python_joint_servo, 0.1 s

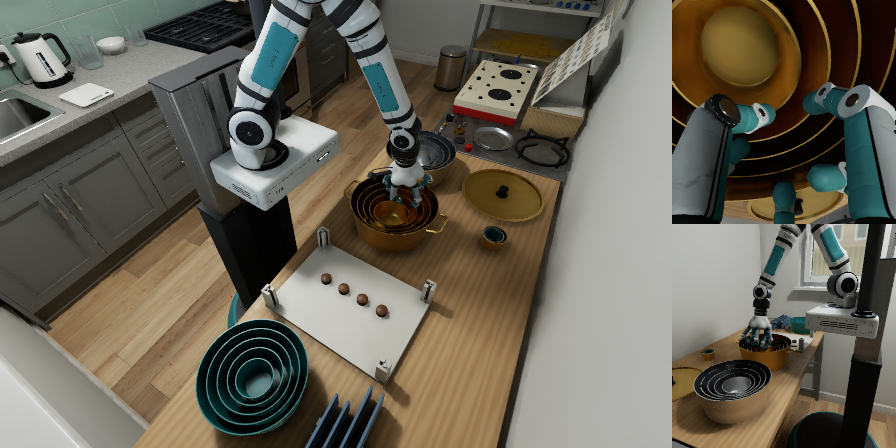R joints -36 23 132 24 20 -67, 378 271 104, 2 18 -98, 15 97 18, 38, tips 0 -26 147, 37 -12 147, 16 22 108, -16 22 108, -41 -12 148. Torso joints 763. Base. Camera 706 -472 835, -43 52 -74, 79 61 -3
arm.servo_j([-0.621, 0.399, 2.295, 0.411, 0.346, -1.174])
arm.gripper.move(0.038)
arm.move_thumb(0.000, -0.026, 0.147)
arm.move_index(0.037, -0.012, 0.147)
arm.move_middle(0.016, 0.022, 0.108)
arm.move_ring(-0.016, 0.022, 0.108)
arm.move_little(-0.041, -0.012, 0.148)
torso.move(0.763)
base.move(0.000, 0.000, 0.000)

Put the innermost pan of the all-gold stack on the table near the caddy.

arm.servo_j([-0.593, 0.427, 2.322, 0.674, 0.284, -1.462])
arm.move_middle(0.016, 0.022, 0.109)
